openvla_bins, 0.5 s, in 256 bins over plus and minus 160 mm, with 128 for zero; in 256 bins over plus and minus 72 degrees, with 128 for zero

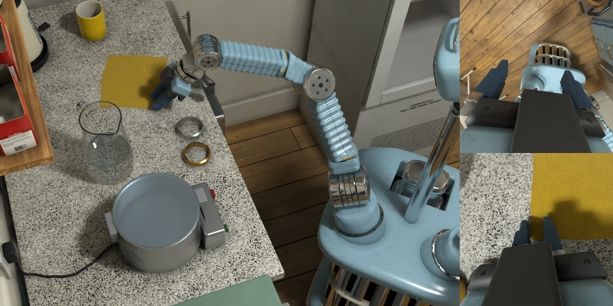R -204 -146 1845, -65 52 56, -14 -80 58, 27. L 568 355 1459, -1 58 81, -91 -35 24, 94. Camera 2334, 1 -58 -81

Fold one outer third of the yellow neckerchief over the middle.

128 127 131 128 128 128 67 128 128 128 128 128 128 255
